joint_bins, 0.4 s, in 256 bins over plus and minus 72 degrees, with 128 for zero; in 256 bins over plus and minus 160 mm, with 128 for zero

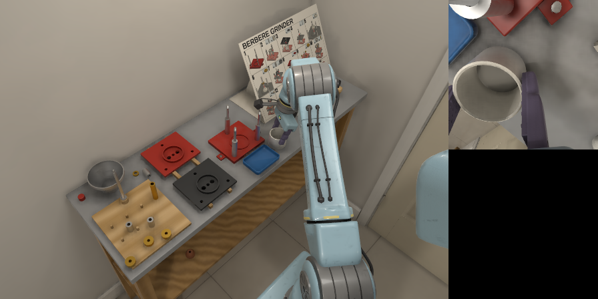R joints 39 58 -11 75 11 65 39, 530 -399 847, 13 22 -97, 86 -50 0, 59. Torso joints 523. Base. Camera 19 331 1705, 49 -46 -74, -69 -73 0

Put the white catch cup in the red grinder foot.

126 119 126 130 123 137 128 176 128 128 128 128
